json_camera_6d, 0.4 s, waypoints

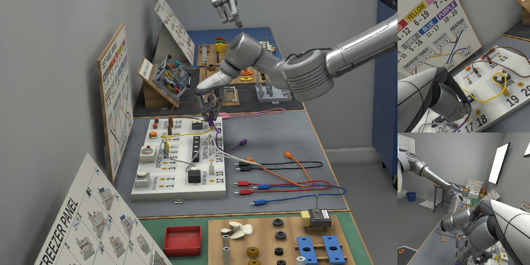R 125 -320 1993, 45 89 8, -10 14 -99, 12, tips 16 31 122, 18 71 124, 7 47 80, -11 43 71. L 34 -48 1981, 5 94 34, 100 -5 -3, 0, tips 17 -40 134, 17 -61 136, 7 -49 68, -12 -46 60. Base. Camera 734, -5 -94 -34
{"right": {"position": [0.125, -0.320, 1.993], "rotation": [0.887, -0.438, -0.150, -0.096, 0.143, -0.985], "gripper": 0.012, "thumb": [0.016, 0.031, 0.122], "index": [0.018, 0.071, 0.124], "middle": [0.007, 0.047, 0.080], "ring": [-0.011, 0.043, 0.071]}, "left": {"position": [0.034, -0.048, 1.981], "rotation": [0.015, -0.344, 0.939, 0.998, -0.046, -0.033], "gripper": 0.000, "thumb": [0.017, -0.040, 0.134], "index": [0.017, -0.061, 0.136], "middle": [0.007, -0.049, 0.068], "ring": [-0.012, -0.046, 0.060]}, "base": [0.000, 0.000, 0.000]}

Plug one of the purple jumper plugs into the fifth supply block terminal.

{"right": {"position": [0.125, -0.319, 1.993], "rotation": [0.885, -0.442, -0.147, -0.092, 0.144, -0.985], "gripper": 0.012, "thumb": [0.017, 0.031, 0.122], "index": [0.017, 0.071, 0.123], "middle": [0.007, 0.047, 0.080], "ring": [-0.011, 0.043, 0.071]}, "left": {"position": [0.034, -0.031, 1.988], "rotation": [0.015, -0.344, 0.939, 0.998, -0.047, -0.033], "gripper": 0.000, "thumb": [0.021, -0.076, 0.116], "index": [0.026, -0.022, 0.114], "middle": [0.007, -0.049, 0.068], "ring": [-0.012, -0.046, 0.060]}, "base": [0.000, 0.000, 0.000]}
